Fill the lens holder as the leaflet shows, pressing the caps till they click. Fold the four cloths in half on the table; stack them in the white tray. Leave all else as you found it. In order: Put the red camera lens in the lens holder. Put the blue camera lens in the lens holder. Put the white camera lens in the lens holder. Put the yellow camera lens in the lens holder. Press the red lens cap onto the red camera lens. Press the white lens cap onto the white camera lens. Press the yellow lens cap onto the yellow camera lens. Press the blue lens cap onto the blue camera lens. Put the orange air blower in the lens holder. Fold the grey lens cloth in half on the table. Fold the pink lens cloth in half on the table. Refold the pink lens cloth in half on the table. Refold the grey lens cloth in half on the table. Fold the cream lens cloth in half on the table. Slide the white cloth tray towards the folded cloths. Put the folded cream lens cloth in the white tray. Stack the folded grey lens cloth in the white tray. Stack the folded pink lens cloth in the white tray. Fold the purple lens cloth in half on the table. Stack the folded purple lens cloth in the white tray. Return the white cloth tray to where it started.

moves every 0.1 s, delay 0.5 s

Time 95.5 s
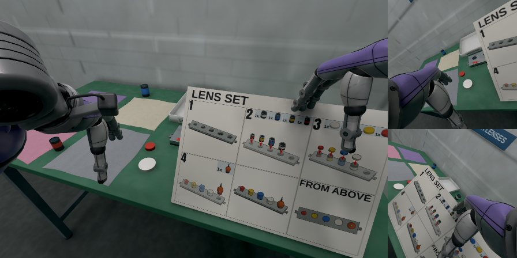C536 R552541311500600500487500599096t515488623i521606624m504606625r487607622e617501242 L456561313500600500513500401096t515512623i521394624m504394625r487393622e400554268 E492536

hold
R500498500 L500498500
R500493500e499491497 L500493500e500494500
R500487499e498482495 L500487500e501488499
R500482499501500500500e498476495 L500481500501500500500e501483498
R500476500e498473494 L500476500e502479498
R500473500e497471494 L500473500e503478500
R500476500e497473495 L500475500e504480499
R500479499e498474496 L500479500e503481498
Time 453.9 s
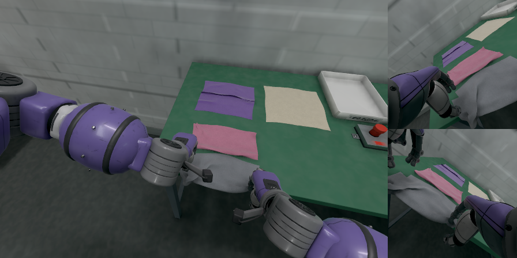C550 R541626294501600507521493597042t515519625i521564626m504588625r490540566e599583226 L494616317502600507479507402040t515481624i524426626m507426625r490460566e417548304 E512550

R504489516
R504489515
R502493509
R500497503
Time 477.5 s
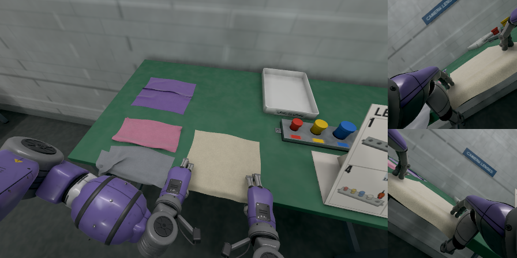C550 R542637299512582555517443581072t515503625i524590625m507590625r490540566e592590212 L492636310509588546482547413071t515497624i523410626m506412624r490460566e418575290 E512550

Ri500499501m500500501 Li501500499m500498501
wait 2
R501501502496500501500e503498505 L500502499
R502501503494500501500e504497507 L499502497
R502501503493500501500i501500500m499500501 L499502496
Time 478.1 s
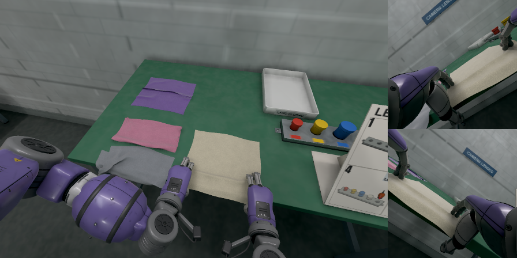C550 R542637300512582555517443581072t515503625i523590626m507590625r490540566e592590213 L492636311509588546482547413072t515497624i524410625m507409626r490460566e418575290 E512550

R502501503492500501500 L499501496
R502500504490500502500i501502499 L499497498i500500501m499503499
R502498505489500502500t500505500i500500499m500497500 L500493501i499501501m499504499
R502497503491500502500t500511500i499497500m500495500r500500497 L502494507498500500500
R501496501495500501500t500513500i499495501m500494500 L503496509497500501500
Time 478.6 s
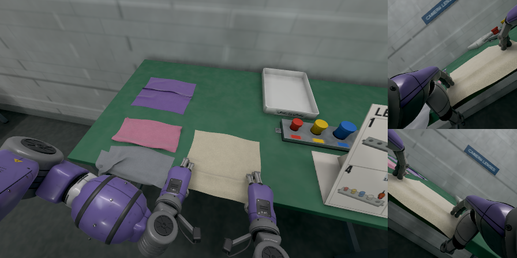C550 R542636300511585551518448584072t515503625i523590626m507590625r490540566e594589214 L492636309509589545481546413074t515497624i524409625m507406626r490460566e417575290 E512550

R501493500497500501500t500508500r500500497 L503494506497500501500
R501491500497500501500t500504500i500497500r500500497 L502491502497500500500
R501489501t500496500i501500499m500503500r500500499 L500490501497500500500e498491505
R500490501498500500500t500491499i501504499m500507500r500500504 L500491502497500501500
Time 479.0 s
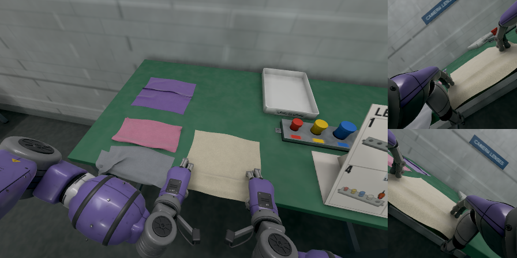C550 R542635301509591540519459589066t515507625i524590625m506587625r490540565e595588217 L492634310509589544481545412072t515497624i523410626m506409625r490460566e417574290 E512550

R500490501t500490499m500507500 L500490502497500501500
R500491501498500501500t500494500 L500490501496500501500
R500491501498500501500t500499500 L500489501496500501500
R500493501498500500500 L500492500497500501500
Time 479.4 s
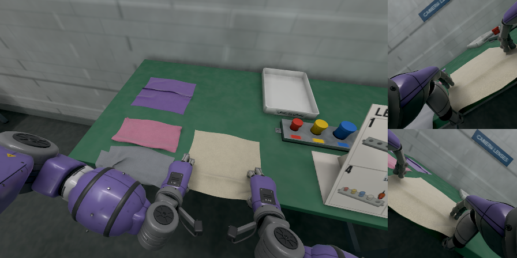C550 R542631300508593537519462591059t515510625i523585626m506583625r490540561e596587218 L493631311508591540481540411072t515497624i523410626m506409625r490460566e416572292 E512550

R500495501t500502500 L500495500
hold
R500500500 L500500500
hold
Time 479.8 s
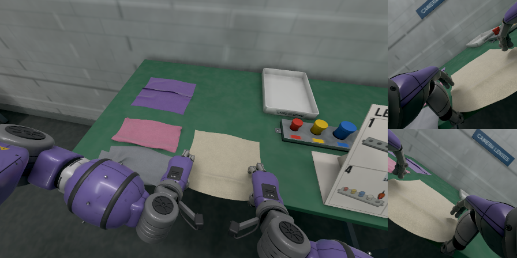C550 R542628301507594534520465592073t515501624i524590625m506590625r490540566e597586219 L493627311507594535480535409072t515497624i523410626m506409625r490460566e415569293 E512550

Rt500505500i500495500m500496500 L500501500499500500500t500496500i500502500m500504500
R500501499498500500500t500506500i500494500m500495500 L500501498498500500500t500495500i500503500m500505500
R499501498496500501500i500494500m500495500 L499502498497500501500t500495500i500503500m500505500
R499501497496500501500t500505500i500494500m500495500 L499502497496500501500t500495500i501504500m501505500
R499502497496500501500t500505500i500495500m500495500e502499505 L500502497495500501500t500495500m501505500
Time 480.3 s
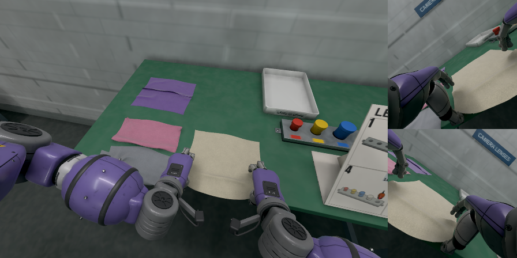C550 R542626301507594533520466592071t515503624i524590625m506590625r490540566e597586219 L493626311507594534480534408072t515497624i523410626m506409625r490460566e415568293 E512550

R499502498496500501500t500505500i500495500m500495500 L500502497495500501500t500495500i500504500m500505500
R499502498496500501500t500504500i500495500m500495500 L499502498496500501500t500496500i500504500m500505500
R500501498496500501500t500504500i500495500m500495500 L499502498496500501500t500496500i500504500m500505500
R500502497495500501500t500504500i500495500m500495500 L499502498496500501500t500496500i500505500m500505500e500496502
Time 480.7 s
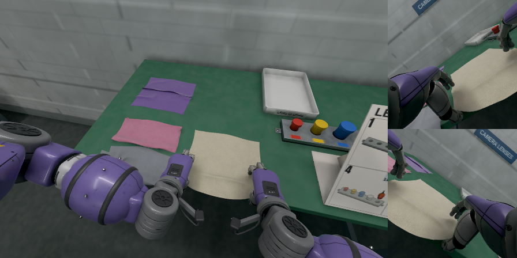C550 R542627300506595529520470593059t515509624i524583625m506585625r490540566e597586220 L492626310506595529480530407062t515492624i523413626m506415625r490460566e414568293 E512550

R500502497496500501500t500504500i500495500m500495500 L500502498496500501500t500496500i500505500m500505500e501495503
R499503498496500501500t500504500i500495500m500495500 L500502497496500501500t500496500i500505500m500505500
R500503498495500501500t500504500i500495500m500495500 L500502497496500501500t500496500i500506500m500505500
R500501498496500501500t500504500i500495500m500495500 L500502498496500500500t500496500i500506500m500505500
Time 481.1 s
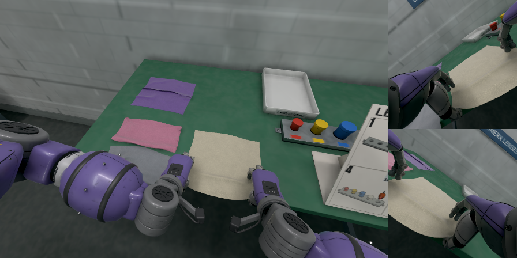C550 R542627299505597524520476595048t515515624i524576625m506578625r490540566e598585221 L492627309504597523480523405051t515486624i524418626m506421626r490460566e414567294 E512550

R500500498498500500500t500504500i500495500m500495500 Lt500496500i500506500m500505500
Rt500504500i500495500m500495500 Lt500496500i500506500m500505500
R499500500t500504500i500495500m500495500 Lt500496500i500506500m500505500
Rt500504500i500495500m500495500 Lt500496500i500506500m500505500
